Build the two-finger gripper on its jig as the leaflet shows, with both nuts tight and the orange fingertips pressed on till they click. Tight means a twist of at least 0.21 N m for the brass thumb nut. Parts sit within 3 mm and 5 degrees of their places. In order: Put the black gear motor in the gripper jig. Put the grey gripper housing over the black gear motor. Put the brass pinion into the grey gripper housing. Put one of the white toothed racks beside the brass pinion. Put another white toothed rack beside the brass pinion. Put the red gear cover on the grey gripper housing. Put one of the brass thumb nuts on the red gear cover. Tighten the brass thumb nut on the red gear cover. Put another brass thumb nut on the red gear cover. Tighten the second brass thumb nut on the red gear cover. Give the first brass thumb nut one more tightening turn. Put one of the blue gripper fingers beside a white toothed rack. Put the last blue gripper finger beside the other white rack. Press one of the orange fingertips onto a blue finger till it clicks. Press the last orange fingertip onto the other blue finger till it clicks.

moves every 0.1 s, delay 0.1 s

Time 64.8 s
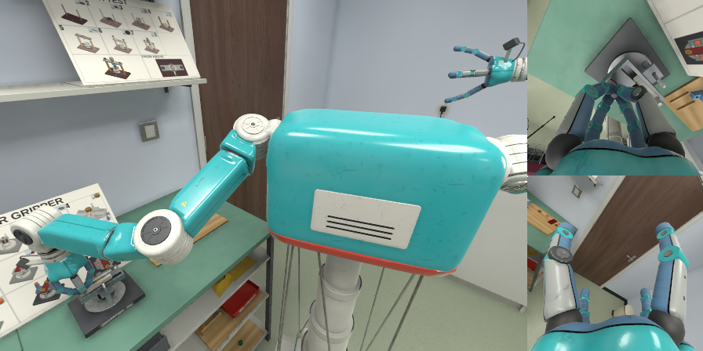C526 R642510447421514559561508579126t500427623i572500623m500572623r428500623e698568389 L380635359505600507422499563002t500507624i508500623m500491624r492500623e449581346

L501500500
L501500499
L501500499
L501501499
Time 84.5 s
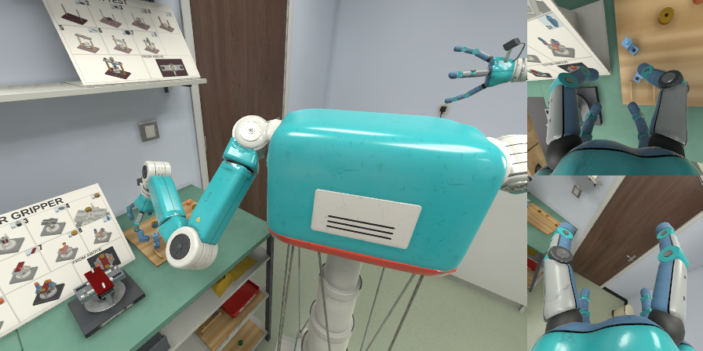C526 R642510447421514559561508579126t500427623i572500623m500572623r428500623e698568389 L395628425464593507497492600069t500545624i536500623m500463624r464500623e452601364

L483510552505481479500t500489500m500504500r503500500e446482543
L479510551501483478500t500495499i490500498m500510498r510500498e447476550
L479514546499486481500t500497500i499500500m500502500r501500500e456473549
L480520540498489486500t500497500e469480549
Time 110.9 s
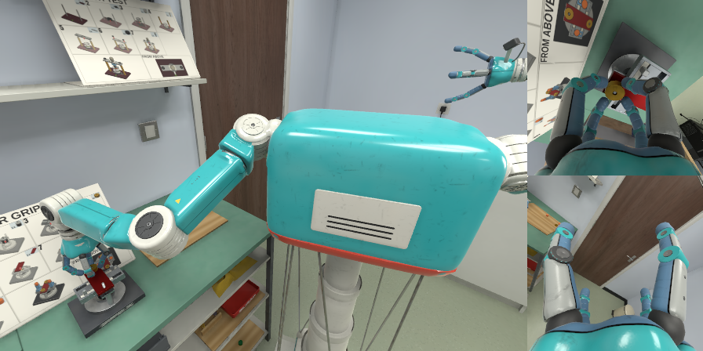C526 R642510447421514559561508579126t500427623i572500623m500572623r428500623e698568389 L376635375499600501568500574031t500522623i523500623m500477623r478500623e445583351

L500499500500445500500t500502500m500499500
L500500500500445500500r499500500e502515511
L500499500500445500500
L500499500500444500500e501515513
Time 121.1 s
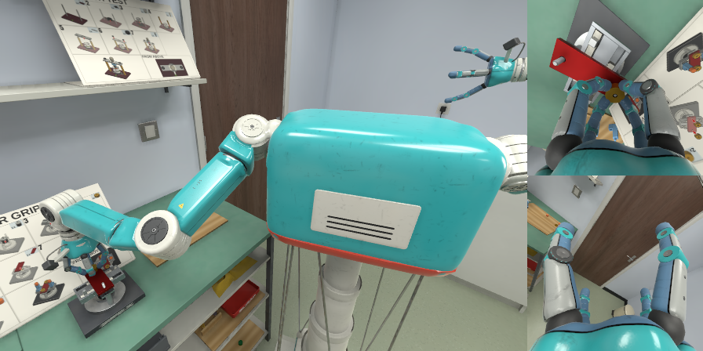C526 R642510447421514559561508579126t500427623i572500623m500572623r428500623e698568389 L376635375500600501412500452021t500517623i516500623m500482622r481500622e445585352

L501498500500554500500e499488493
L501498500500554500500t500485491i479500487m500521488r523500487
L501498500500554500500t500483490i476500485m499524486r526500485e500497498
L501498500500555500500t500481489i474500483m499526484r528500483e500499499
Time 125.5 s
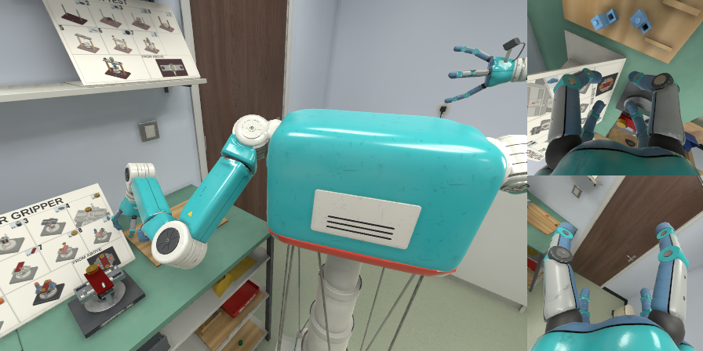C526 R642510447421514559561508579126t500427623i572500623m500572623r428500623e698568389 L392627417461592505581532549053t500533623i533500623m500467623r467500623e454600359

L518505557518481501500e492512524
L518505556517482496500e480500521
L518505556515482492500e472495525
L518505556512482487500e467492532
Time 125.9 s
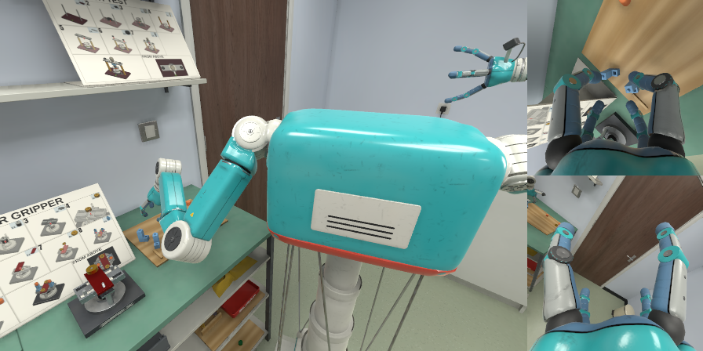C526 R642510447421514559561508579126t500427623i572500623m500572623r428500623e698568389 L401630442459590516564515576053t500533623i533500623m500466623r467500623e447602371

L517504556509482484500e464489539
L517504556505482482500e463485547
L517504556500482481500e467483555
L517507555497483482500e475484560
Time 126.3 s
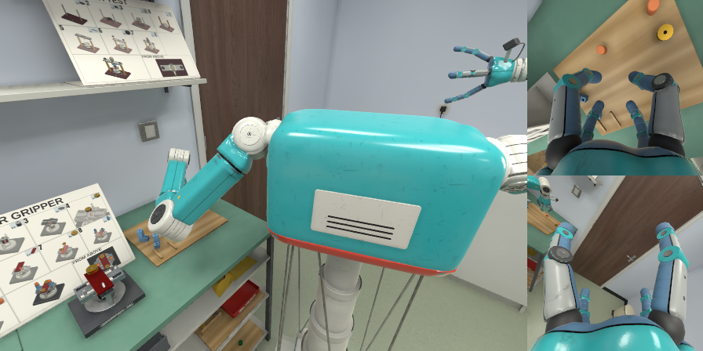C526 R642510447421514559561508579126t500427623i572500623m500572623r428500623e699568389 L410632467478596516541495591053t500533623i533500623m500466623r467500623e432596392

L515513551494485485500e488492561
L512520540494488488500e500501552
L508526527495491492500e508507537
L504526514497494496500
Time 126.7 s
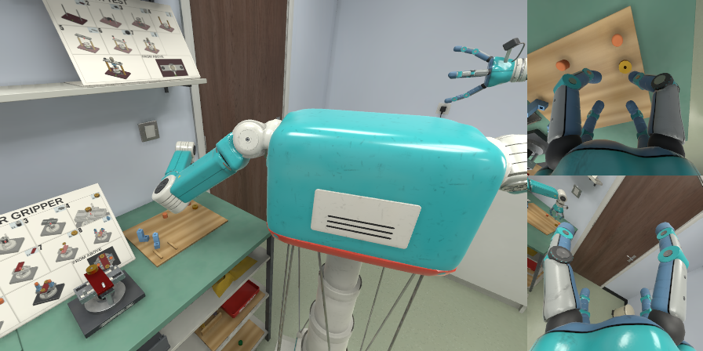C526 R642510447421515559561508579126t500427623i572500623m500572623r428500623e698568389 L418640487497600503520497598053t500533623i533500623m500466623r467500623e431595415

L502521505498496498500
L501513500
hold
L500500499501500500500
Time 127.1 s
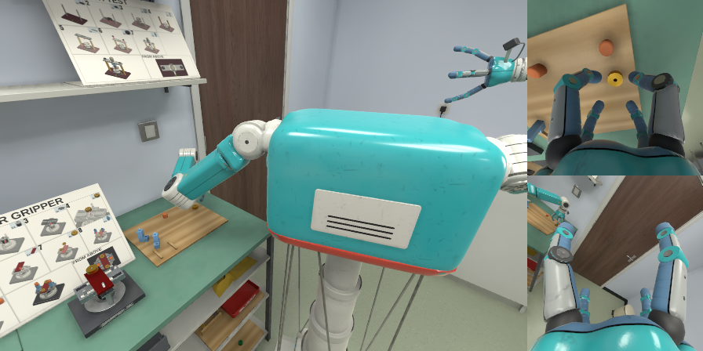C526 R642510447421515559561508579126t500427623i572500623m500572623r428500623e698568389 L419648489499600500515500599053t500533623i533500623m500466623r467500623e433597418

hold
hold
L499500500t500499500i499500500m500501500r501500500
L499508500t500495500i495500500m500505500r505500500
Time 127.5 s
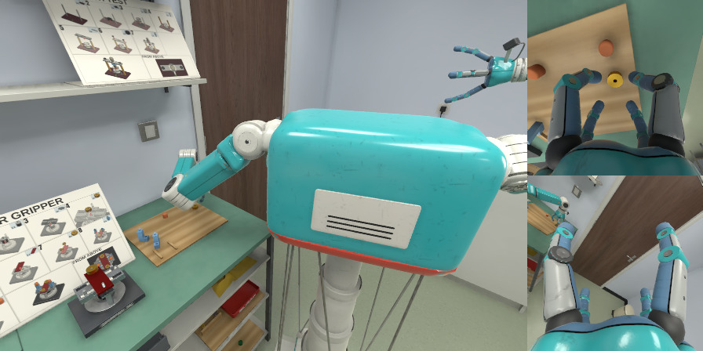C526 R642510447421514559561508579126t500427623i572500623m500572623r428500623e698568389 L419648489500600501515499599053t500533623i533500623m500466623r467500623e433597418

L500516500
L500519499t500495500i495500500m500505500r505500500
L500518499t500495500i495500500m500505500r505500500
L500511499t500495500i495500500m500505500r505500500
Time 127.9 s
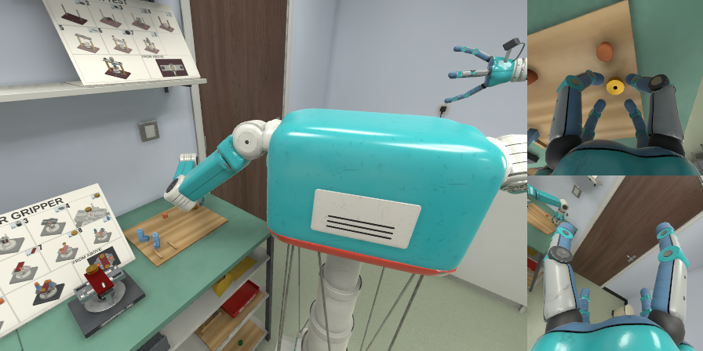C526 R642510447421514559561508579126t500427623i572500623m500572623r428500623e698568389 L418655489500600501515499599043t500528623i528500623m500472623r472500623e435599418

L500503500t500495500i495500500m500505500r505500500
Lt500495500i495500500m500505500r505500500
Lt500495500i495500500m500505500r505500500
Lt500495500i494500500m500506500r505500500
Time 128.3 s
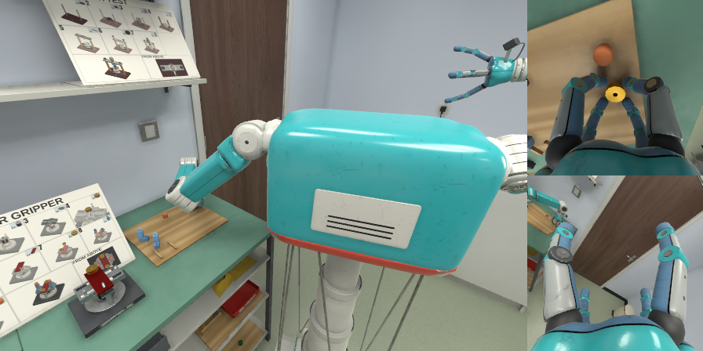C526 R642510447421514559561508579126t500427623i572500623m500572623r428500623e698568389 L419658489500600501515499599030t500521623i522500623m500477623r477500623e435599418

Lt500495500i494500500m500506500r505500500
Lt500497500i494500500m500506500r505500500
Lt500497499i496500498m500505498r503500499
Lt500492496i488500494m500512494r511500495
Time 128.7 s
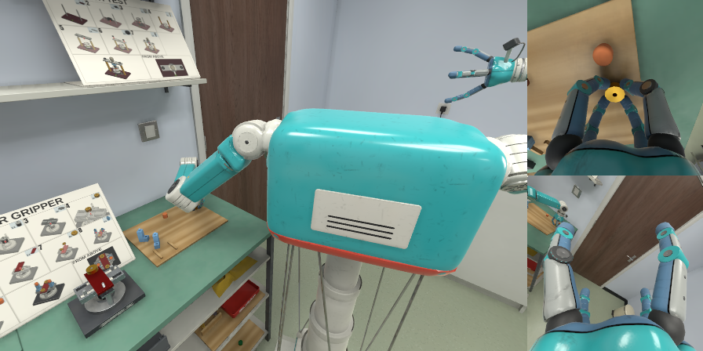C526 R642510447421514559561508579126t500427623i572500623m500572623r428500623e698568389 L419657489499600501515499599024t500518624i519500624m500481624r481500624e435599418

Lt500487493i482500489m500519489r518500490
Lt500486492i480500489m500521488r520500489
Lm500520489
L500496500r519500490
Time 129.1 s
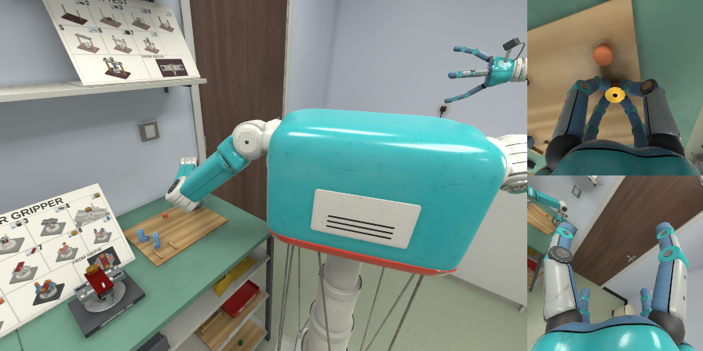C526 R642510447421514559561508579126t500427623i572500623m500572623r428500623e698568389 L419658489500600501515499599021t500517623i517500623m500482623r482500623e435599418

L500483499501496501500e499500497
L499469497502490502500e497499492
L499459493505482503500e495497484
L498454487507475505500e490491475
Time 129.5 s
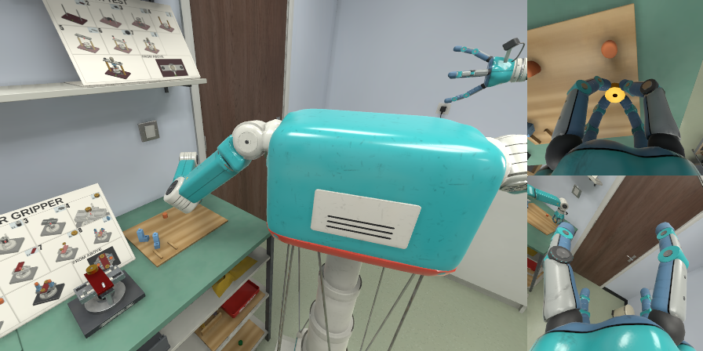C526 R642510447421515559561508579126t500427623i572500623m500572623r428500623e698568389 L418646488496600505500495600021t500517623i517500623m500482623r482500623e434598414

L497459478509472506500e488487465
L496466471510470506500e493491459
L495477465510469505500e499494455
L495487461510469505500e505497453
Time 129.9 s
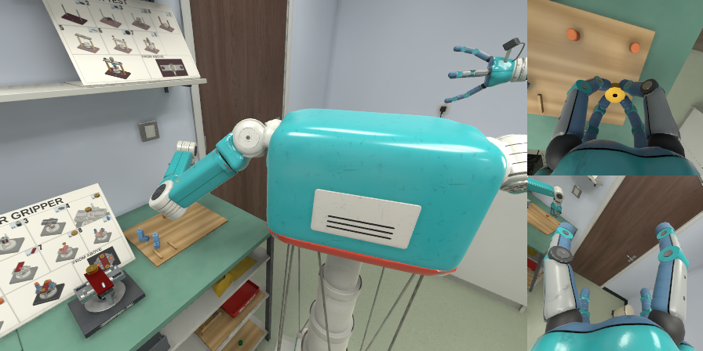C526 R642510447421514559561508579126t500427623i572500623m500572623r428500623e698568389 L416631476484597515457479588021t500517623i517500623m500482623r482500623e430594397

L494493461511469504500
L494496462511469503500
L494497462510469503500e520507464
L494496463510468502500e518502466
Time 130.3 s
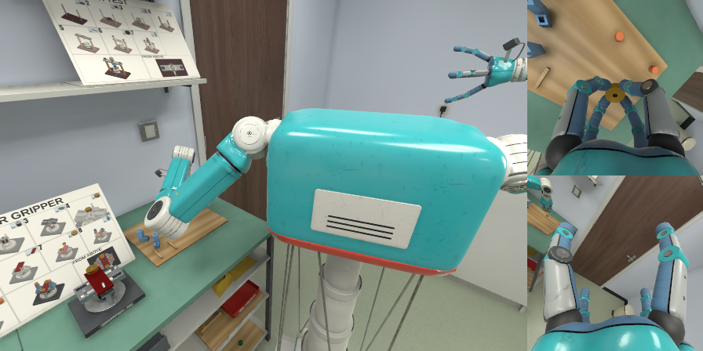C526 R642510447421514559561508579126t500427623i572500623m500572623r428500623e698568389 L412629459470593520424464554021t500517623i517500623m500482623r482500623e437597379

L495496464510468501500e523506471
L495496465510469500500e527511477
L494497466509469499500e525510481
L494497465509468497500e518501481
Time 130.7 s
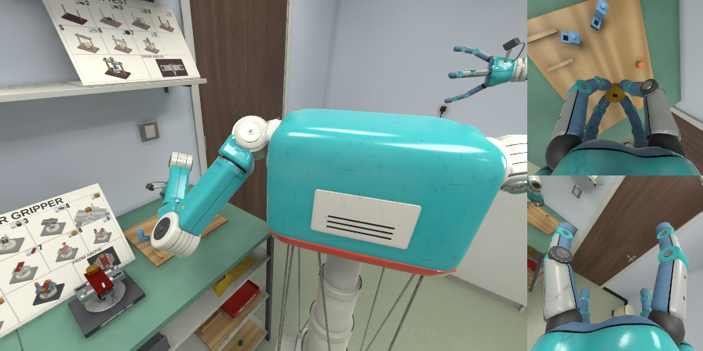C526 R642510447421514559561508579126t500427623i572500623m500572623r428500623e698568389 L409628444462591518408460507021t500517623i517500623m500482623r482500623e447600367

L494496465508468496500e516499483
L494496465508468495500e517503487
L494496466508468495500e514498485
L494496466508468496500e513498486
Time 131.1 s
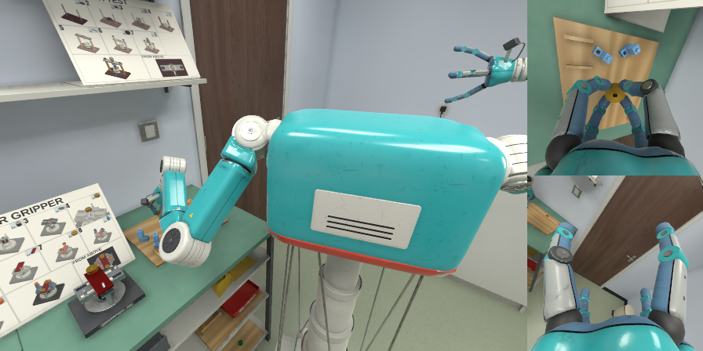C526 R642510447421514559561508579126t500427623i572500623m500572623r428500623e698568389 L405627428462592510415470457021t500517623i517500623m500482623r482500623e454600360

L494496466508468497500e516504492
L494497465508467496500e515501490
L494496465508468496500e511495488
L493495464507468497500e511498491
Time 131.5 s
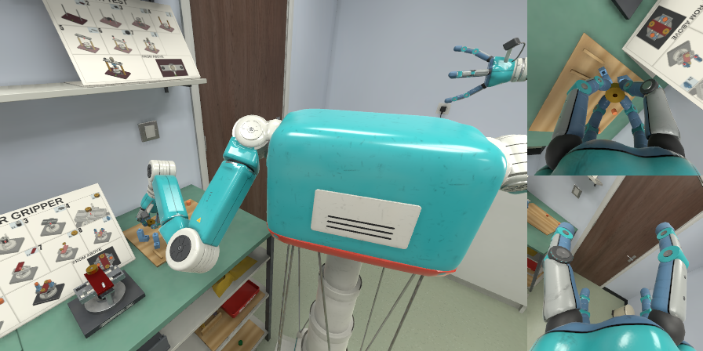C526 R642510447421515559561508579126t500427623i572500623m500572623r428500623e698568389 L402626413465594504445482419021t500517623i517500623m500482623r482500623e460599355

L493496463507468496500e510501495
L493496463507468495500e506494490
L493496462507468493500e502491490
L493495461506469492500
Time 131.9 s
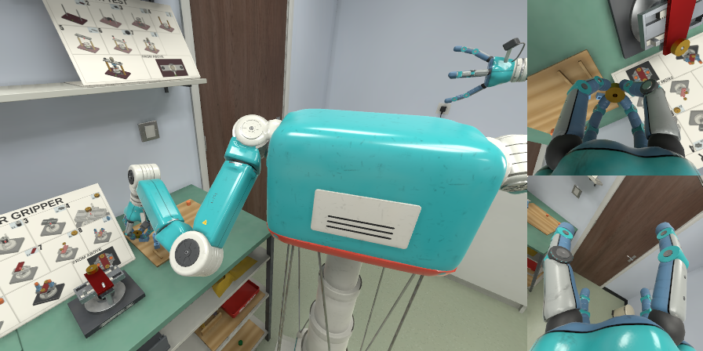C526 R642510447421514559561508579126t500427623i572500623m500572623r428500623e698568389 L398625396473596498489495401021t500517623i517500623m500482623r482500623e462597351

L492495459506469491500
L492496459506470490500
L491496457505471490500
L491497456505472491500i482501490r519501489
